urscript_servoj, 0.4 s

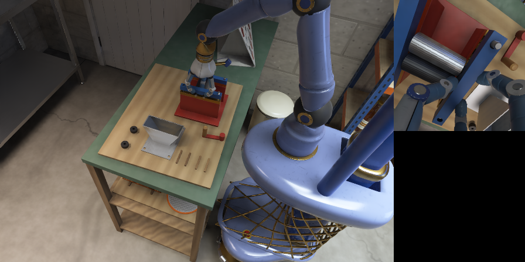R joints 19 17 10 117 -5 46 -101, 448 -78 158, 1 -2 -100, -7 100 -2, 33, tips 0 -10 147, 26 18 147, -26 18 147. Torso joints 530. Base. Camera 217 706 938, 17 -59 -79, -93 -35 6
servoj([0.3350, 0.2887, 0.1679, 2.0347, -0.0880, 0.8087, -1.7554])
rq_move(196)
set_thumb([0.000, -0.010, 0.147])
set_index([0.026, 0.018, 0.147])
set_middle([-0.026, 0.018, 0.147])
set_torso([0.530])
set_base([0.000, 0.000, 0.0000])

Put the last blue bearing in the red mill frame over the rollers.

servoj([0.3340, 0.3020, 0.1661, 2.0467, -0.0921, 0.7831, -1.7522])
rq_move(222)
set_thumb([0.000, 0.007, 0.138])
set_index([0.022, 0.003, 0.143])
set_middle([-0.023, 0.004, 0.144])
